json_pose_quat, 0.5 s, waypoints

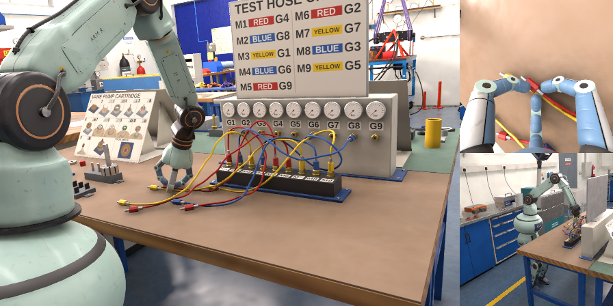R 459 176 807, -4 41 -91, 11 -91 -41, 19, tips 0 -19 132, 15 8 133, -14 8 132. Base. Camera -315 -592 1179, 80 55 -25, 55 -83 -9
{"arm": {"position": [0.459, 0.176, 0.807], "rotation": [0.210, -0.976, -0.057, 0.009], "gripper": 0.019, "thumb": [0.000, -0.019, 0.132], "index": [0.015, 0.008, 0.133], "middle": [-0.014, 0.008, 0.132]}, "base": [0.000, 0.000, 0.000]}

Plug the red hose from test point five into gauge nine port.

{"arm": {"position": [0.459, 0.176, 0.801], "rotation": [0.207, -0.977, -0.057, 0.010], "gripper": 0.000, "thumb": [0.000, -0.018, 0.133], "index": [0.008, 0.005, 0.133], "middle": [-0.009, 0.006, 0.132]}}
